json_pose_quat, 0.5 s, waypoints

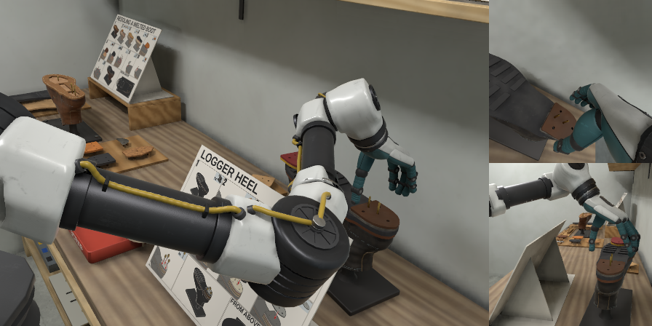R 431 -669 241, 1 -1 -100, 55 -83 1, 86, tips 15 -4 124, 21 97 126, 4 98 125, -12 98 122, -28 97 106. Base. Camera -335 -454 658, 90 5 -44, 8 -100 4
{"arm": {"position": [0.431, -0.669, 0.241], "rotation": [0.007, 0.958, 0.287, 0.001], "gripper": 0.086, "thumb": [0.015, -0.004, 0.124], "index": [0.021, 0.097, 0.126], "middle": [0.004, 0.098, 0.125], "ring": [-0.012, 0.098, 0.122], "little": [-0.028, 0.097, 0.106]}, "base": [0.000, 0.000, 0.000]}

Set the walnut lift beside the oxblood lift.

{"arm": {"position": [0.434, -0.670, 0.199], "rotation": [0.004, 0.958, 0.287, 0.001], "middle": [0.004, 0.097, 0.125], "little": [-0.028, 0.098, 0.106]}}
